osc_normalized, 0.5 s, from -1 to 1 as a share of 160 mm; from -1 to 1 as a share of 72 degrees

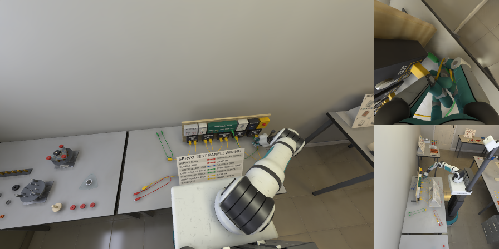R 542 -471 821, 49 18 -85, -86 27 -44, 25, tips 0 31 93, 18 -6 146, -4 -9 128, -12 16 147, 18 4 106. Base. Camera 12 174 1875, 59 -9 -80, -14 -99 0

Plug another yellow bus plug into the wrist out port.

[0.018, 0.020, -0.011, 0.005, 0.017, 0.008, 0.71, 0.000, -0.003, -0.019, 0.000, 0.000, 0.000, 0.000, 0.000, 0.000, 0.000, 0.000, 0.000, 0.000, 0.000, 0.000, -0.002, 0.000, -0.001]
